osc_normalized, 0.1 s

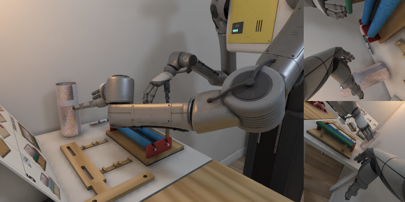R 369 -240 81, 9 3 -100, 93 34 10, 104, tips 9 -10 133, 25 112 135, 7 113 135, -11 113 131. L 682 -112 132, 80 -47 -37, 51 86 0, 104, tips 9 10 133, 25 -113 135, 6 -113 135, -11 -113 132. Base. Camera 635 615 351, -25 -93 -28, -97 26 1

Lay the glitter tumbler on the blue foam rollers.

[0.000, 0.000, 0.000, 0.000, 0.000, 0.000, -1.00, 0.000, 0.000, 0.000, 0.000, 0.000, 0.000, 0.000, 0.000, 0.000, 0.000, 0.000, 0.000, 0.012, -0.008, -0.007, 0.000, 0.000, 0.000, -1.00, 0.000, 0.000, 0.000, 0.000, 0.000, 0.000, 0.000, 0.000, 0.000, 0.000, 0.000, 0.000, 0.000, 0.000, 0.000]
